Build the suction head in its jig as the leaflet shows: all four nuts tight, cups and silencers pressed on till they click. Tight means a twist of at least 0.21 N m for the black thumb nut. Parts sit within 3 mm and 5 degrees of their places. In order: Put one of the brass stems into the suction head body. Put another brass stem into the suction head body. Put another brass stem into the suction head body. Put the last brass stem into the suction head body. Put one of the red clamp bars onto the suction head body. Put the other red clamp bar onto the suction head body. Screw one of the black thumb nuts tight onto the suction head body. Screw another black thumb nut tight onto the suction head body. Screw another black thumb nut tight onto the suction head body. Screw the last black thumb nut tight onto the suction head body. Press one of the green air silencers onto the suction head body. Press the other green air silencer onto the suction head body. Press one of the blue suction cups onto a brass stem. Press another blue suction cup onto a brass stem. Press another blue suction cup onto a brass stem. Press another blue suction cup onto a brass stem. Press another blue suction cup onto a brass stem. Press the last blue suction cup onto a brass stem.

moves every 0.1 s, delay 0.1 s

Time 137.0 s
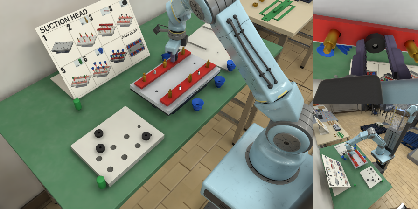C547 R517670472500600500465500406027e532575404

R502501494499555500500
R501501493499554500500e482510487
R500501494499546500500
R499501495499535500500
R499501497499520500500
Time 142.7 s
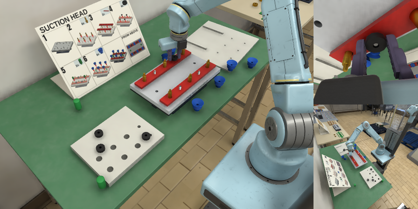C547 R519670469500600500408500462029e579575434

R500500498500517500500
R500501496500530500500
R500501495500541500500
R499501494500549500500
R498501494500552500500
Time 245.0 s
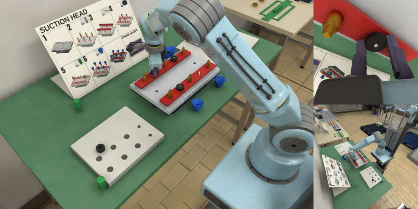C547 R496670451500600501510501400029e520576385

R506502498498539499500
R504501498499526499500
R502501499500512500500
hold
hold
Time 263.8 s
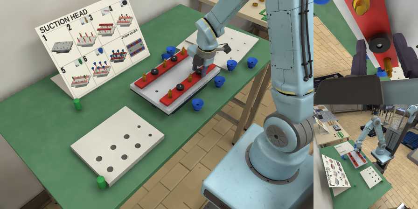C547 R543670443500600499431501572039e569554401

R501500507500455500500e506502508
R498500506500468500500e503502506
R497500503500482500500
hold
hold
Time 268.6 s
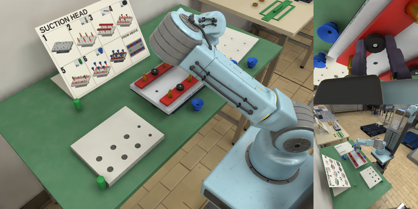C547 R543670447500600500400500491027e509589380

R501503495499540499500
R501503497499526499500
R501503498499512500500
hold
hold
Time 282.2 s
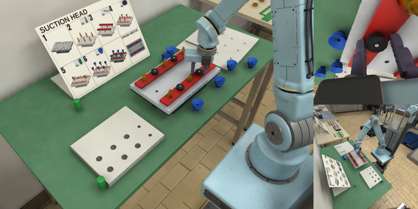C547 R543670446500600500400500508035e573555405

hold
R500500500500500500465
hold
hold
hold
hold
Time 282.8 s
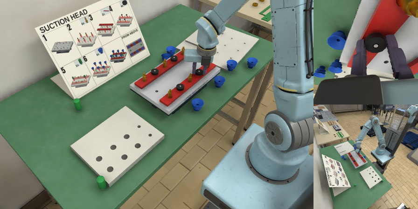C547 R543670446500600500400500508028e573555405

R501500500
R501500500500503500500
R500500499500513500500
R500501497500526500500
R499501495500539500500
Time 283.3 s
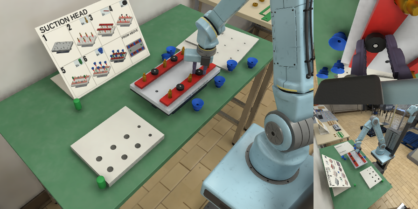C547 R543670446500600500401500513028e573555405

R498501494500549500500
R496501495500554500500
R495501495499554500500e482500490
R494501496499554500500
R493501498500554500500
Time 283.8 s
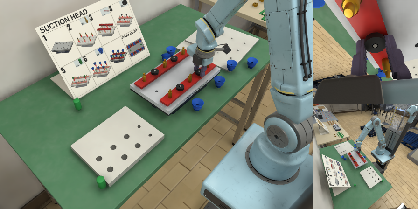C547 R541670444500600500443500582027e566554400

R493501499500554500500
R493501500500554500500
R493501502499554500500
R494501503499554500500
R494501504499554500500
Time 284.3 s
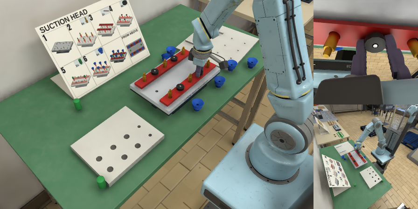C547 R538670444500600500550500587027e557555396

R495501505499554500500e478507493
R497501506499555500500e477509493
R498502507499555500500e478509494
R499502507500554500500e478510495
R501502507500554500500e478511495
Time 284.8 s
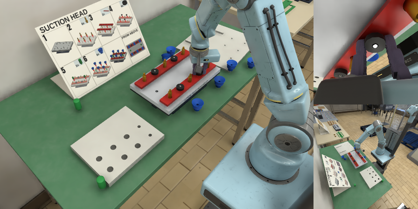C547 R536670446500600501600499503027e546559392

R502502507500554500500e477512495
R504502506500554500500e476513495
R505502505499555500500e476515495
R506502504499555500500e475516495
R507502503500555500500e475518495
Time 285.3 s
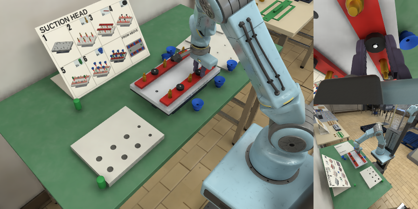C547 R538670450501600500554500416027e534565388

R507502502500555500500e474519494
R507502500499554500500
R508502499499554499500
R507502497499554499500
R506502496499552499500
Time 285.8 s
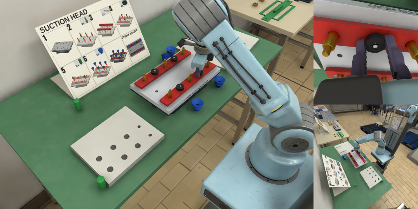C547 R541670450500600500455500410027e521575384

R505502496499545499500
R504502497499533500500
R503502498500519500500
hold
hold
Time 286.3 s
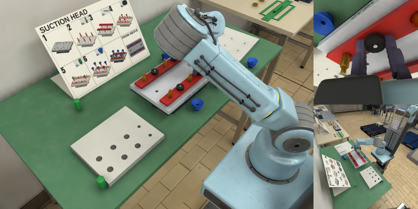C547 R543670448500600500409500459027e512584381

R502502498499514499500
R503502497499524499500
R502502498499518499500
R502502499500508499500
hold
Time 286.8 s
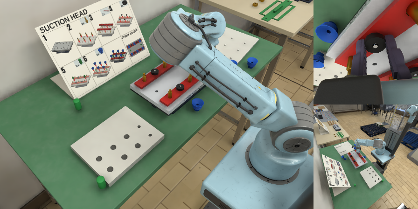C547 R543670448500600500402500479027e510588380

hold
R501503500499502500515
R501503500499502500511
hold
R500500500
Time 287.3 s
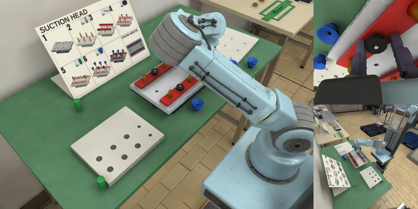C547 R543671448500600500402500481035e509588381

hold
hold
R501497500
R502492500500500500505
R502484500500500500503
R501476500
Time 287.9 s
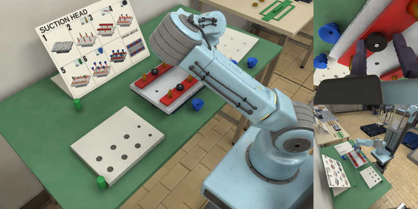C547 R543670448500600499402500482038e510587380

R496471494500491500500
R488472484500474500500
R479479474500465500500
R472490465500466500500
R467497460500466500500
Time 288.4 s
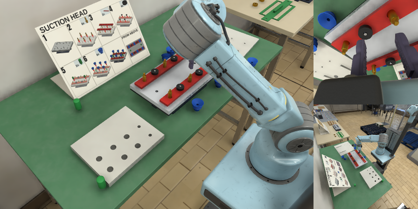C547 R539656441500600500412500453041e518575369

R467499458500466500500
R468500459500466500500
R467500459500467500500
R467500459500467500500
R467500459499466500500
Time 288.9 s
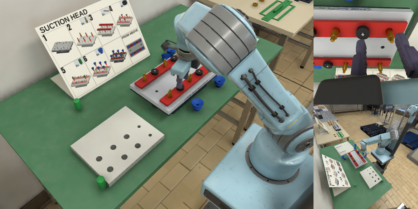C547 R521655419501600500458501409041e528567346

R467500460499466501500
R467500460500467501500
R468500459500467500500
R467500459500466500500
R467500459499466500500
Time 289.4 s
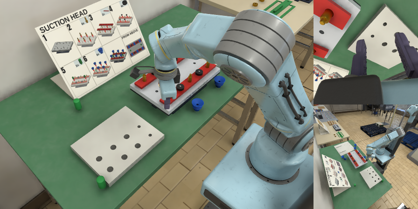C547 R503655396501600500521500402041e538563335

R467500459499466501500
R467500459500466501500
R467500459500467500500
R467499459500466500500
R467500459500466501500e495507492
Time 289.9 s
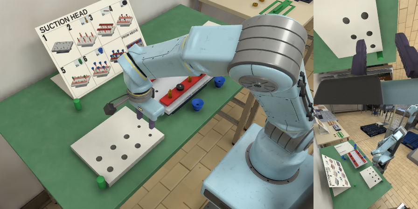C547 R485655374501600500576500435041e541562331

R467500459500466501500
R466500459500466500500
R467500460499466500500
R468501460499466501500
R470507462500464501500
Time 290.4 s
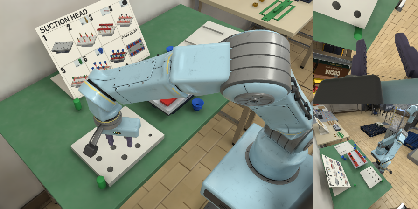C547 R469655353501600500599500488041e536567327

R473520467500460501500
R481534478500460500500
R491544490500463500500
R497543497500471501500e483515502
R500533500499484501500e488512500
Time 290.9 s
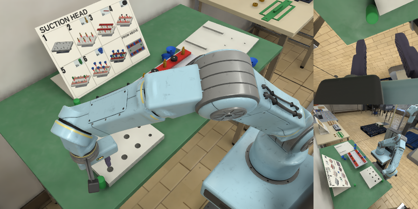C547 R455669336501600500578499562041e525576328

R501521500500493500500
R501509501500498500500
hold
hold
hold
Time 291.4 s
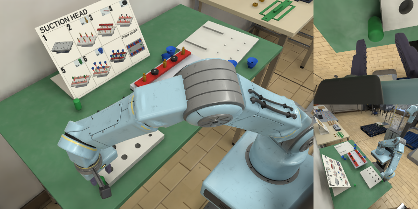C547 R456678336500600500568500574041e521579328

R499507501
R499514502500500500492
R500515502
R502510502
R501505501
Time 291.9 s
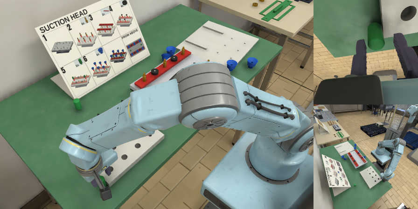C547 R455683337500600500568500574035e519582328

hold
hold
R500500500500500500467
R500500500
hold
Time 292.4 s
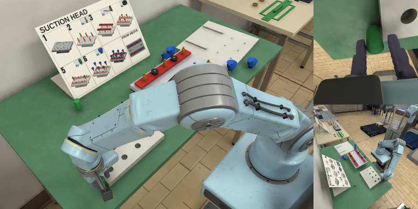C547 R456684337500600500568500574027e519582328

hold
hold
hold
R500498500
R500489500
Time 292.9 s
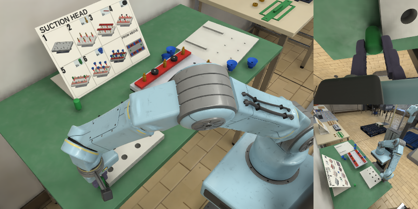C547 R456684337500600500568500574022e519582328

R500476500
R501463500
R502455503
R506455514
R512463526
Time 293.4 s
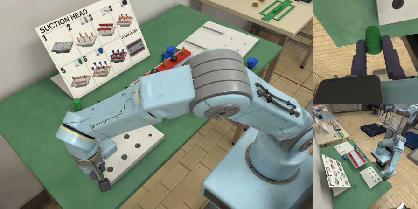C547 R456669338500600500568500574022e525575330

R518478538500500500500
R522492545
R523499548
R523500548e508489520
R524500549
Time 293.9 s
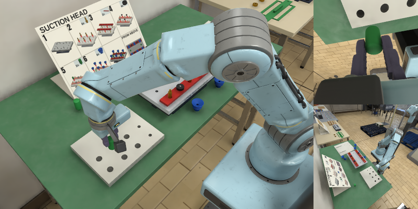C547 R464659356500600500568500574022e533564341

R523500549
R523500549
R524500549
R524500548
R523500548
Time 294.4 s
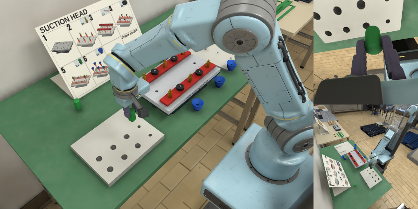C547 R478659385500600500568500574022e537559354

R523500548
R523500549e502499522
R523500548e501500521
R522501546e501501522
R518503538
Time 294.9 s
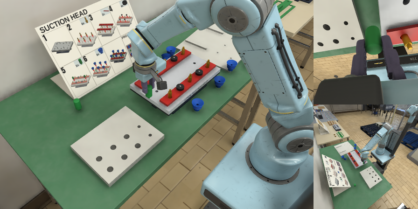C547 R491659412500600500568500574022e539558367

R512506525
R505505511
hold
R500500500
hold
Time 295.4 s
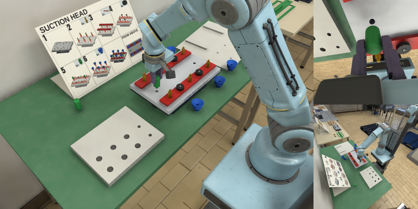C547 R496661424500600500568500574022e538559374

R500501500
R500507501500500501500
R500512501501500501500
R500512501
R500510500
R500509501
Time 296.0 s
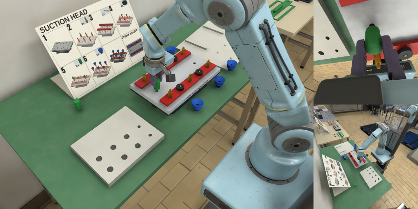C547 R496664424499600501568500574022e536561375

R500509500
R500508500
R500507500
R500505500
hold
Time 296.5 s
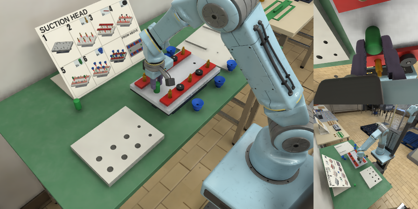C547 R496668424500600501568500574022e534562376

hold
R500502500
R500500500
R500499500
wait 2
R500499500500500500515
R500499500500500500511
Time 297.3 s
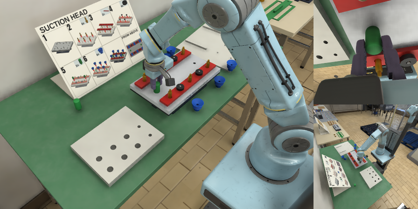C547 R496668424499600501568500574023e534562376

hold
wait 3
R500500500
R499500499
R499495498500500500506
R499486499
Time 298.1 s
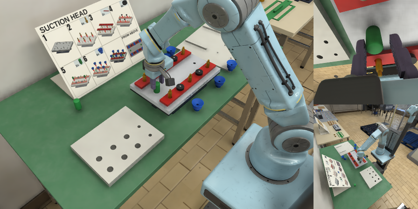C547 R496668424499600501568500574033e534562376

R490481499500500501503
R472483497501500502500
R456489494502500502500
R448495493503500503500
R446499494503500503500
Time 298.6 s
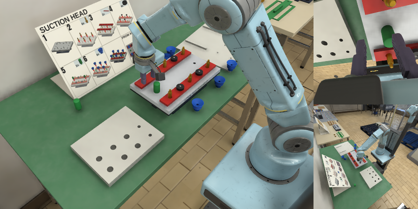C547 R485660422497600502568500574037e533562373

R445500494502500503500e471523493
R445500493502500503500
R445500493502500503505
R446500494502500503500
R445500494503500503500
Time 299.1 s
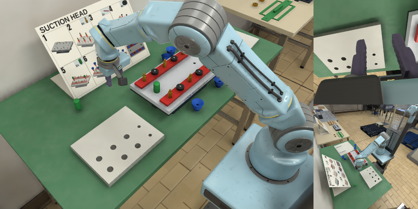C547 R455660418492599507568500574038e518575370

R444502493503500503500
R446506494503500503500
R455518496503500503500
R469534497502500504500
R483540499502500504503
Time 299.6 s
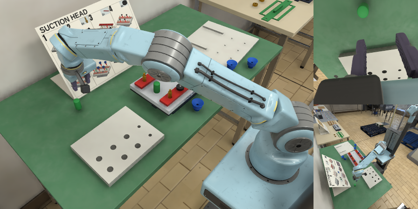C547 R428662415488599512567499574042e503595371

R493533502501500502503
R498522502501500501495
hold
hold
R500500501
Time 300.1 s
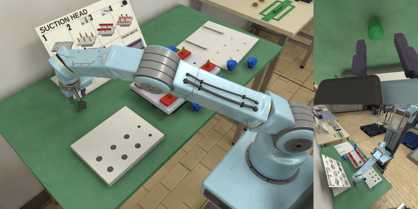C547 R422678415485598514567500574040e499604371

hold
hold
hold
R499510502
R497520504500500500493
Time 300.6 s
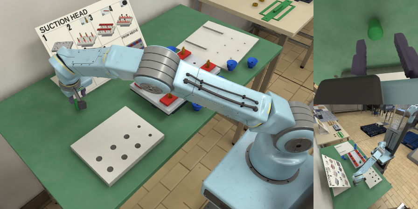C547 R422678415484598514567500574040e499604372

R497523505
R499517504
R500509502
hold
hold
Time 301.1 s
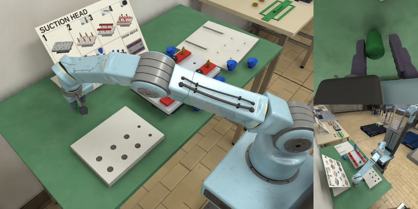C547 R421687417484598514567500574033e497609374

R500500500500500500467
hold
hold
hold
hold
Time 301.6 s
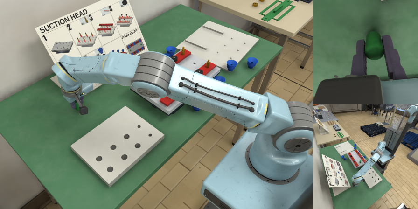C547 R421687417484598514567500574023e497610374

hold
R500498500
R500488500
R500475500
R501461500
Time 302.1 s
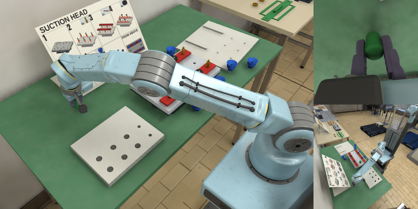C547 R421685417484598514567500574022e497608374

R501452500e507482498
R502447500e508481499
R506448502e511479500
R521458509
R536472515
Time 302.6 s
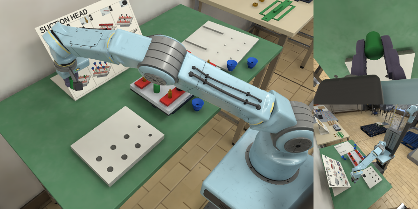C547 R423657418484598514567500574022e502598373

R545485519
R549496521
R550501521
R551500522
R552499522
